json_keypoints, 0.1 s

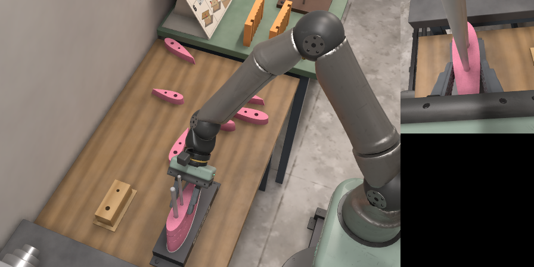R 492 152 896, 1 71 -71, 100 0 1, 38. Base. Camera 221 639 1985, 24 -53 -81, -92 -38 -2
{"arm": {"points": [491.3, 67.3, 980.9, 463.3, 152.3, 895.9, 521.2, 152.1, 896.3]}, "base": [0.0, 0.0, 0.000]}

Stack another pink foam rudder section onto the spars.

{"arm": {"points": [492.2, 67.4, 976.9, 468.5, 152.2, 891.9, 516.7, 152.3, 892.3]}}
